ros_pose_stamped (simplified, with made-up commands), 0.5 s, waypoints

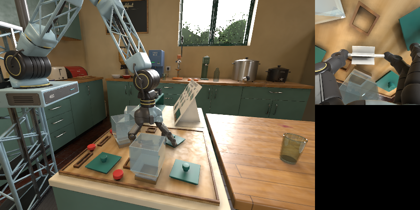R 656 -232 55, 3 0 -100, 98 20 3, 88, tips 0 -60 176, 30 106 170, 0 52 178, -30 107 170. Base. Camera 651 -780 394, 7 96 -28, 100 -7 1
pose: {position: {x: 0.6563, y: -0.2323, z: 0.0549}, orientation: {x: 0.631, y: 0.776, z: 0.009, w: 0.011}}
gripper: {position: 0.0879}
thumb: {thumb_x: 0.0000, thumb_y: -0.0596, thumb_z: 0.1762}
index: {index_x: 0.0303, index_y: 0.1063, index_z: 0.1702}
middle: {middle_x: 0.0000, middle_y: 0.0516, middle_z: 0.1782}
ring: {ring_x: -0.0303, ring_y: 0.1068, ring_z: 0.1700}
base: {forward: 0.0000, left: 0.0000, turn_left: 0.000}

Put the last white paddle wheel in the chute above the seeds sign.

pose: {position: {x: 0.6565, y: -0.2324, z: 0.0792}, orientation: {x: 0.631, y: 0.776, z: 0.009, w: 0.011}}
gripper: {position: 0.0739}
thumb: {thumb_x: 0.0000, thumb_y: -0.0502, thumb_z: 0.1762}
index: {index_x: 0.0303, index_y: 0.0956, index_z: 0.1759}
middle: {middle_x: 0.0000, middle_y: 0.0388, middle_z: 0.1773}
ring: {ring_x: -0.0303, ring_y: 0.0979, ring_z: 0.1748}
base: {forward: 0.0003, left: 0.0000, turn_left: 0.000}
